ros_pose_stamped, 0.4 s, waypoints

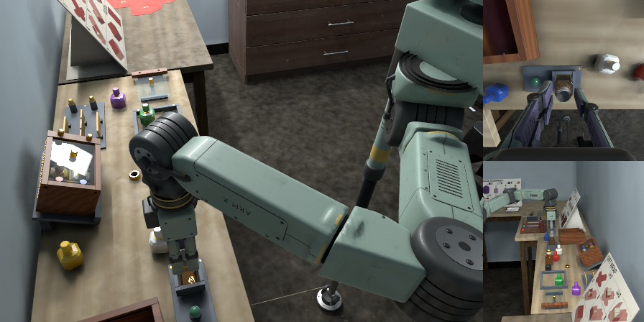R 682 -67 105, 0 0 -100, -29 -96 0, 36. Camera 804 322 699, -38 -62 -69, -85 52 0
pose: {position: {x: 0.6825, y: -0.0670, z: 0.1050}, orientation: {x: -0.989, y: 0.149, z: -0.001, w: 0.001}}
gripper: {position: 0.0364}

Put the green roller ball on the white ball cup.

pose: {position: {x: 0.6832, y: -0.0646, z: 0.1256}, orientation: {x: -0.989, y: 0.149, z: 0.000, w: 0.001}}
